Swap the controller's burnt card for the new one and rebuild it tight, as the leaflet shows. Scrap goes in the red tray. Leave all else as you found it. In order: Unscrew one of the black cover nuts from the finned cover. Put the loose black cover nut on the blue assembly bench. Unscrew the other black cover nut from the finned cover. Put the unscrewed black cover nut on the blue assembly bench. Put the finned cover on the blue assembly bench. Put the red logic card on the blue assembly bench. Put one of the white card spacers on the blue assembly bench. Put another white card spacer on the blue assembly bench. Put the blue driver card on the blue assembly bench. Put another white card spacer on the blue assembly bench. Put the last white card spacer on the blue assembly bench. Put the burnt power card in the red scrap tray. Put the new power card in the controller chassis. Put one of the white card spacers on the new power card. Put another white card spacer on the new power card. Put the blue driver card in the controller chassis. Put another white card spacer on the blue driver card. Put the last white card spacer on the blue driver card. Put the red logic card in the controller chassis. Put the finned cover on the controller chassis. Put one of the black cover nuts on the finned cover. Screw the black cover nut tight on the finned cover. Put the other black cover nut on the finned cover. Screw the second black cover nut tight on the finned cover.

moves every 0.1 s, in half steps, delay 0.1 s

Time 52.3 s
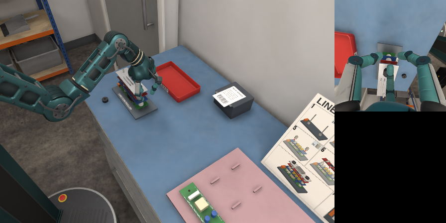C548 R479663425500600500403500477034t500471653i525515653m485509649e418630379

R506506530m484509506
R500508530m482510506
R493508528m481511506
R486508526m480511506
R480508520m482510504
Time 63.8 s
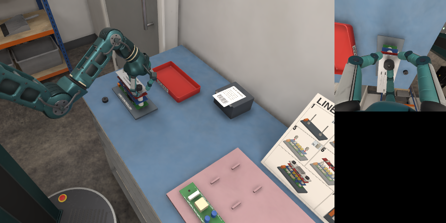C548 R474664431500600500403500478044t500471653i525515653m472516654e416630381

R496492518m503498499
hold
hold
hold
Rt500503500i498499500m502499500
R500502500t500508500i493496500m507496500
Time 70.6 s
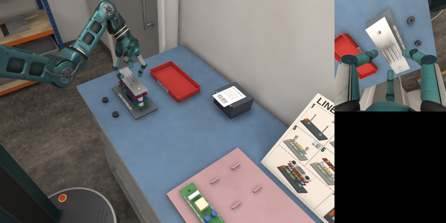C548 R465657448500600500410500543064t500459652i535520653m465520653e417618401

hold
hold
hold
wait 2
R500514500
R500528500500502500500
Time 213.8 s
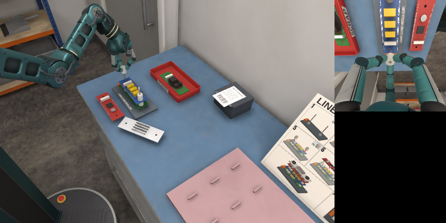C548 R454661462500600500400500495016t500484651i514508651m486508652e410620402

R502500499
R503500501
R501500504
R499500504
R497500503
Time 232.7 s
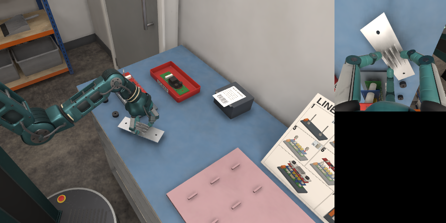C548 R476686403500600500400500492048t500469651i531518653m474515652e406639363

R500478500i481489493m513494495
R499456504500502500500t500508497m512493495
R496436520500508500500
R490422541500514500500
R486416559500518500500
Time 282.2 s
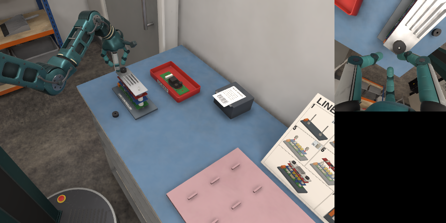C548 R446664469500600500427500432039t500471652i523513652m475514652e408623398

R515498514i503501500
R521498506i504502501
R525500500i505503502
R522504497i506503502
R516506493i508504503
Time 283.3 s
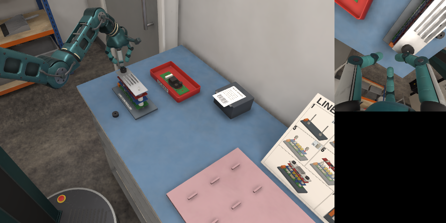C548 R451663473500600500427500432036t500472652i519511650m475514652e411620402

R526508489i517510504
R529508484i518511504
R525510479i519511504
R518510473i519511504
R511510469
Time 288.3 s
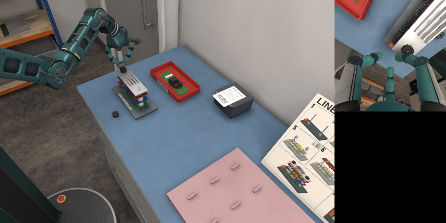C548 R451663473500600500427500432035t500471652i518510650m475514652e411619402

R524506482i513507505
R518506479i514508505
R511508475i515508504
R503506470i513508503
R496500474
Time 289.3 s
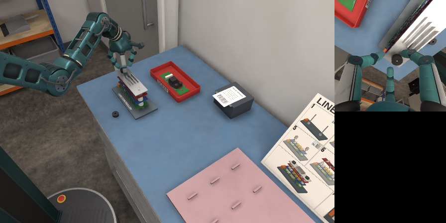C548 R454664466500600500427500432046t500471652i532519654m475514652e411623397

R476500504i492495498
R475500506i490494498
R478500511i489494497
R482500516i489494497
R486500521i490494497
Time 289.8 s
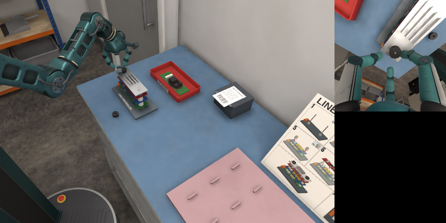C548 R448664466500600500427500432044t500471652i529517654m475514652e409624397

R494498527
R503500522i499500500
R513498515i504502501
R519500506i505503501
R521500501i505503501
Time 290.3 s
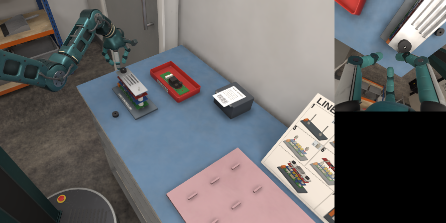C548 R447664472500600500427500432037t500471652i520512651m475514652e409621401

R522502497i506503502
Ri507504503
Ri509505503
Ri510506504
Ri512507504
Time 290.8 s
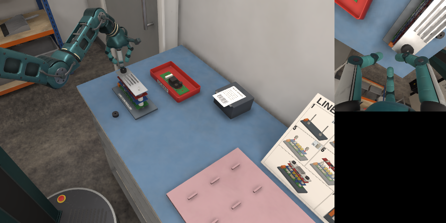C548 R451663473500600500427500432036t500471652i519511650m475514652e411620402

Ri513507504
R506506494i514508504
R515506493i515509504
R522506491
R525508487i516509505
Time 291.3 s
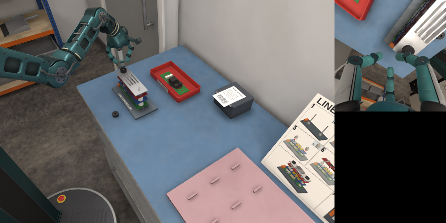C548 R452663473500600500427500432037t500472652i520512651m475514652e411619402

R525508481i517510505
R522508476i518510505
R516510472i518510504
R505508469
R498502473i507504501
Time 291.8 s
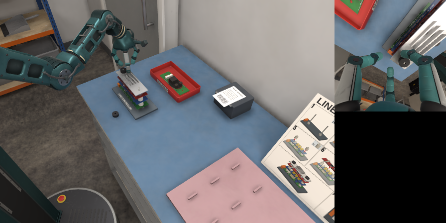C548 R458663469500600500427500432047t500471652i534519655m475514652e414620400

R490502482i501501500
R484504490i499500500
R480502498i498499499
R477502501i495497499
R477502501i494496499
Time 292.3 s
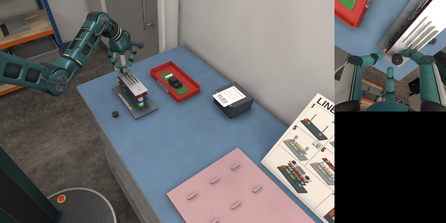C548 R454663466500600500427500432048t500471652i534520654m475514652e412623397

R477502501i493496499
R477500506i492496498
R478500509i491495498
R483500514i491495498
R485500520i491495498
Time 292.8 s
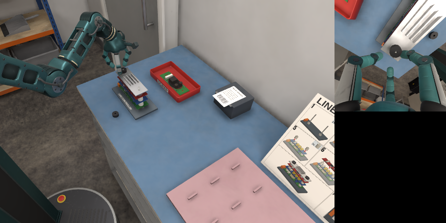C548 R448664466500600500427500432044t500471652i530517654m475514652e409624397

R491500524i491495497
R499500523i496498499
R510498518i502501500
R518498509i503502501
R521500501i503502501
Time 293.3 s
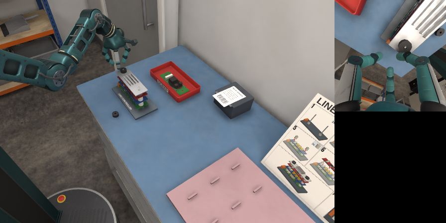C548 R448664472500600500427500432038t500471652i522513651m475514652e409621401

R525502498i504502501
R528504495i506503502
R528504495i508505503
R527506491i510506504
R527506485i511507504
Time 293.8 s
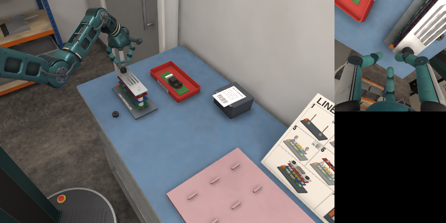C548 R453663472500600500427500432036t500471652i519511650m475514652e412619402

R520506479i512507504
R515506474i513508504
R507506470i513508504
R499504473i511506503
R490500482i502501500
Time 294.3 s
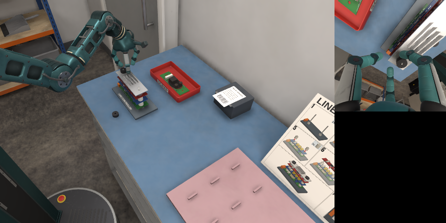C548 R457664467500600500427500432045t500472652i530518654m475514652e414621399

R482502491i499499499
R479502499i496498499
R478500503i496498499
R477500501i495497499
R479500499i494496499
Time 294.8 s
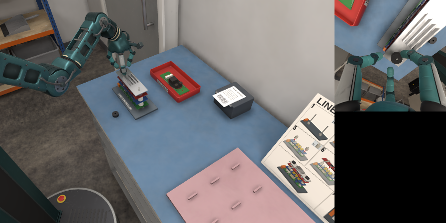C548 R453664465500600500427500432046t500471652i532518654m475514652e411623397

R477500501i492495498
R477500507i491495498
R478500511i491495498
R484500516i493496498
R490500522
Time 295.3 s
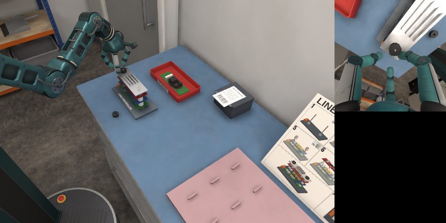C548 R447664467500600500427500432040t500471652i524514652m475514652e408625397

R498500526i501501500
R507500523i503502501
R517498520i504502501
R521500512
R525500506
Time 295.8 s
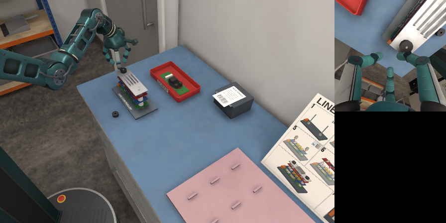C548 R448663473500600500427500432039t500471652i523513652m475514652e409621401

R528502501i503502501
R529502499
R527504493i506503502
R523504486i507504502
R519502481
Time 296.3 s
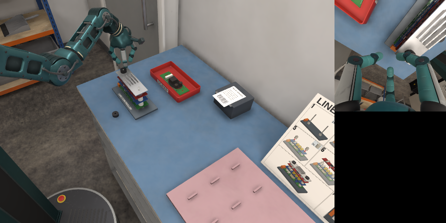C548 R455663473500600500427500432038t500471652i521512651m475514652e413618403

R515504474i508504502
R507502470i506503502
R499500471
R491500480i500500501
R483500487i497498499
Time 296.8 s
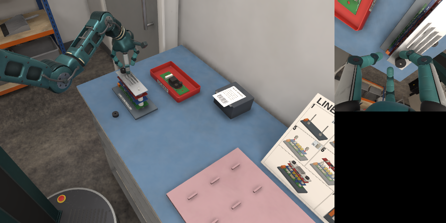C548 R457664466500600500427500432044t500471652i529517654m475514652e413621399

R477500495i496498499
R477500499i496498498
R475500502i495497498
R475500502
R477500506i492496498
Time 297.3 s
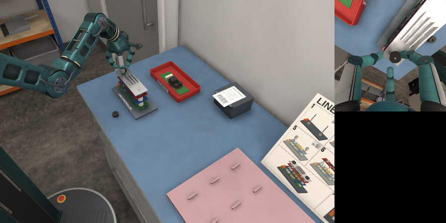C548 R452664465500600500427500432044t500471652i530517653m475514652e410624397

R478500509i492495498
R479500513i491495497
R482500516
R490498522
R496500527i502501501
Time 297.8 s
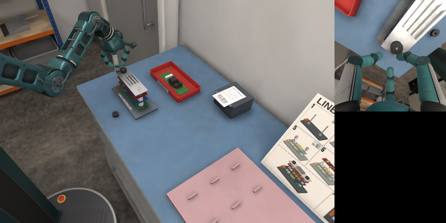C548 R446664468500600500427500432038t500471652i521512651m475514652e408624397

R508500525i504502502
R517498520
R521498512
R523500507
R519502500i503502501
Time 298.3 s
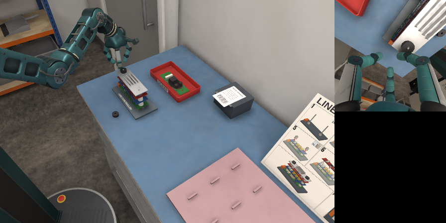C548 R449663473500600500427500432039t500471652i523513652m475514652e410620402

hold
hold
Ri506504502
Ri507504502
Ri508504502
R511504496i508505502
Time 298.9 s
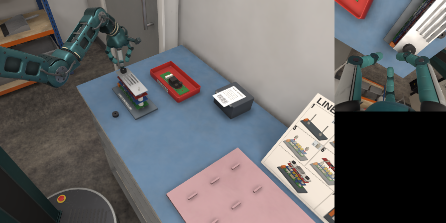C548 R451663474500600500427500432038t500471652i521512651m475514652e411619403

R522504497i509505502
R527504491i509505503
R527504485i509505503
R523504480i509505503
R517506474i509505502
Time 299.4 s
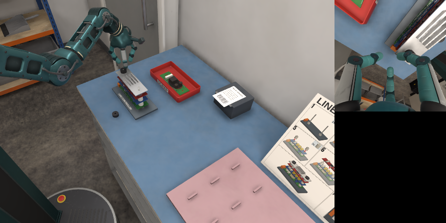C548 R455663473500600500427500432039t500471652i523513652m475514652e413618403

R508504468i508505502
R501500470i501501500
R491500478i497498499
R482502485i494497498
R479500494i495497499
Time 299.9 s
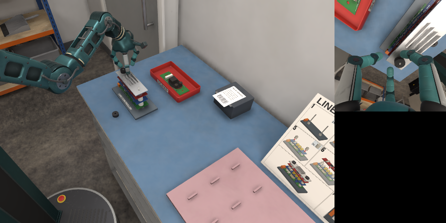C548 R457664466500600500427500432045t500471652i530517654m475514652e413622398

R479500499
R482500495i496498499
R486500488i494497498
R497500484i494496498
R508500485i495497499
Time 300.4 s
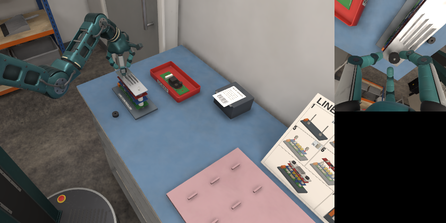C548 R452664464500600500427500432043t500471652i527516653m475514652e410625396

R511500488i498499500
Ri501500500
hold
hold
hold
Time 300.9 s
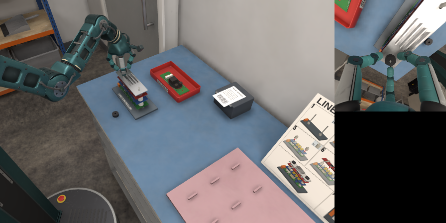C548 R454664461500600500427500432040t500471652i524514652m475514652e411626394

Rt500504500i496498500m504498500
Rt500510500i491495500m508495500
Rt500511500i491495500m510494500
Rm507496500
Rt500504497i493496496m506496496
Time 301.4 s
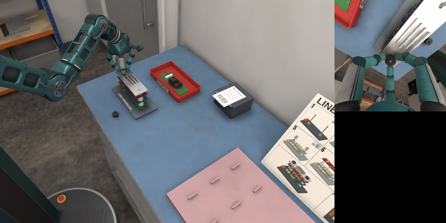C548 R454664462500600500427500432026t500479652i519511653m482511652e411626394

Rt500513492i481489488m516491489
Rt500516490i478487485m520489486
Rt500515492i479488487m518490489
R498498501500512500500i480488488
R498498501500536500500
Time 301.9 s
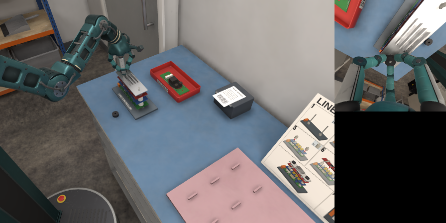C548 R454664461500600500427500432021t500481651i517510651m484509651e411626394

R498498501500556500500t500516492i479488487m519489488
R499498503500564500500t500518490i476486484m522487485
R499498503500566500500t500521489i473484481m525486483
R498496501502566499500t500522488i472483480m526485482
R498496501499566498500
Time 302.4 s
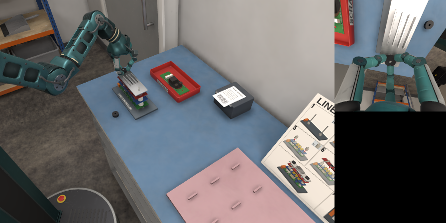C548 R454664461499600500404499472021t500481651i517510651m485509650e410623399

R499496503499566498500
R499496503500564500500
R498496501500564500500
R499496503500566500500
R499496503500566500500
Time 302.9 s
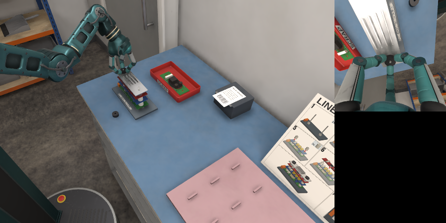C548 R454664461500600500405500531020t500481651i516509651m485509650e411615407

R499496503500566500500
R499496503500566500500
R498496501500554500500
R498496501500528500500
hold
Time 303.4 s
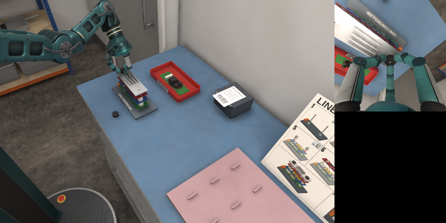C548 R454664461500600500436500577020t500481651i516509651m485509650e415604415

R498496501500502500500
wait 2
Rt500512494i484490490m515491491
Rt500501499i498499499m502499499
Rt500499500i501500500m499500500
Rt500499500i501501500m499501500
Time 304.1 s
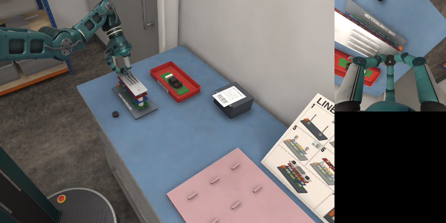C548 R454664461500600500439500579022t500480651i517510651m484509651e416603415

Rt500499500i501501500m499501500
Rt500499500i501501500m499501500
hold
Rt500500499
R500500500500484500500
R500500500500450500500
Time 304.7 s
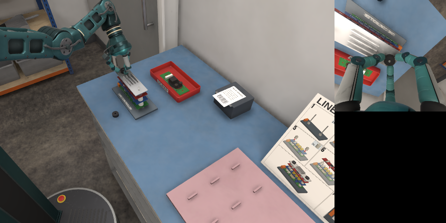C548 R454664462500600500439500579027t500477651i519511652m482511651e416603415

R500502500500424500500
R499500498500414500500
R499500498500412500500
R499500498500412500500t500500501i502501500m498501500
R499500498499428498500t500499501
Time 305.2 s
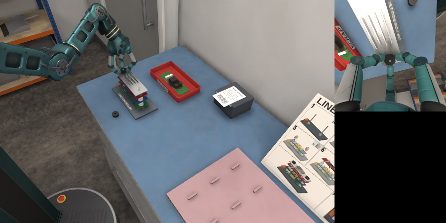C548 R454664462500600500402500519028t500477651i519511652m482511651e411616406

R502500499499462498500
hold
R500500500t500499501m498501501
Rt500498501i501501501
Rt500503501i497499501m502499501
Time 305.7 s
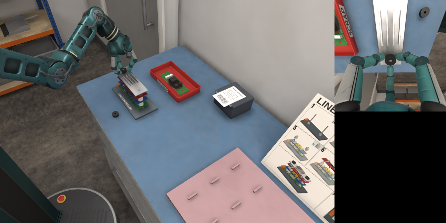C548 R454664462500600500400500494032t500476652i521512652m479512652e410620402

Rt500509500i492496501m508496501
Rt500503499i497498499m503498499
Rt500511495i487492493m513492493
Rt500520489i476486484m522487485
Rt500525486i470483478m528484480
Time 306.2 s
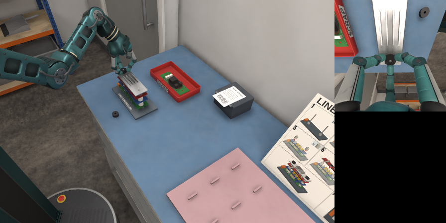C548 R454664462500600500400500494022t500480652i517510652m484509651e410620402

R498498501500504500500t500519489i476486484m521488486
R497498499502512499500t500519490m520488487
R499500498500498500500t500520490i475485484m522487486
hold
hold
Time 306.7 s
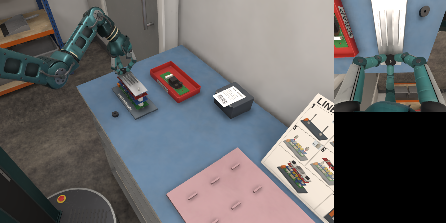C548 R454664462500600500400500494021t500481651i517510651m485509650e410620402

hold
hold
R499498498500524500500t500516492i479487488m517490490
R499498498500548500500i480488488
R498500501500556500500t500518491i479487486m519489488
R498500501500556500500t500520489i476485483m522487485
